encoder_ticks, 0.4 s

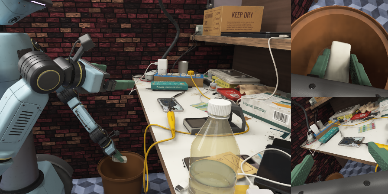R joints 17 36 24 123 -94 74 -6, 450 -302 910, 71 68 -18, 63 -73 -25, 110. L joints 26 27 -75 61 -7 -37 -91, 458 241 312, 60 8 -80, 13 -99 0, 39. Torso joints 47. Camera 457 -908 1027, 12 95 -29, 99 -13 0
2239,2461,2316,3448,979,2889,1977,110,2348,2356,1197,2747,1963,1622,1011,39,47

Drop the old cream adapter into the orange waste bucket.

2237,2460,2316,3447,979,2889,1974,110,2348,2320,1202,2674,1944,1660,1020,1,48
